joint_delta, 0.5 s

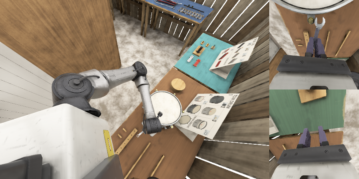R joints 26 1 -147 126 -147 95 -50, -151 -109 133, -28 -24 -93, -45 89 -9, 27. L joints 55 28 -99 126 -130 89 117, 280 62 195, 0 0 -100, 28 -96 0, 9. Torso joints 759. Base. Head 70 64. Camera 182 58 867, 15 41 -90, 94 -35 0

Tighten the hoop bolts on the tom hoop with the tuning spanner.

L514444491448604599500491 B500500500
